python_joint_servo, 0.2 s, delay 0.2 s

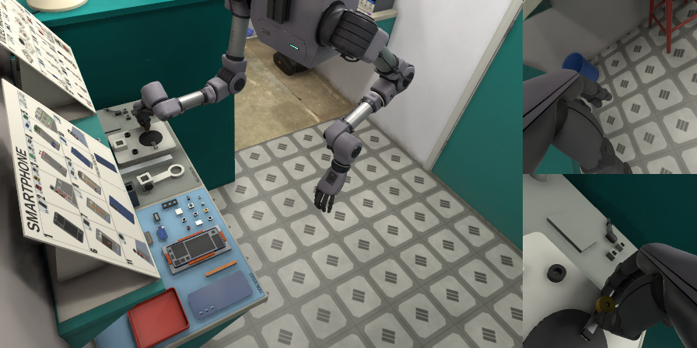R joints 4 1 93 -36 -96 89, 410 -381 896, 1 1 -100, -5 -100 -1, 17, tips 14 31 124, 22 64 125, 5 62 125, -12 42 56, -28 39 51. L joints -57 7 126 0 -51 0, 82 305 826, -33 10 -94, -94 7 34, 96, tips 15 12 123, 26 -105 124, 5 -106 125, -16 -106 122, -40 -102 103. Torso joints 569. Base. Camera 899 721 1857, -50 -46 -73, -72 69 5
right.servo_j([0.064, 0.014, 1.620, -0.626, -1.683, 1.548])
right.gripper.move(0.017)
right.move_thumb(0.014, 0.031, 0.124)
right.move_index(0.022, 0.064, 0.125)
right.move_middle(0.005, 0.062, 0.125)
right.move_ring(-0.012, 0.042, 0.056)
right.move_little(-0.028, 0.039, 0.051)
left.servo_j([-1.002, 0.121, 2.199, -0.007, -0.895, -0.001])
left.gripper.move(0.096)
left.move_thumb(0.015, 0.012, 0.123)
left.move_index(0.026, -0.105, 0.124)
left.move_middle(0.005, -0.106, 0.125)
left.move_ring(-0.016, -0.106, 0.122)
left.move_little(-0.040, -0.102, 0.103)
torso.move(0.569)
base.move(0.000, 0.000, 0.000)

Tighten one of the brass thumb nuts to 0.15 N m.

right.servo_j([0.098, 0.011, 1.579, -0.636, -1.740, 1.613])
right.gripper.move(0.020)
right.move_thumb(0.015, 0.030, 0.124)
right.move_index(0.022, 0.066, 0.125)
right.move_middle(0.005, 0.063, 0.125)
right.move_ring(-0.011, 0.041, 0.057)
right.move_little(-0.027, 0.039, 0.052)
left.servo_j([-1.003, 0.122, 2.200, -0.005, -0.896, -0.001])
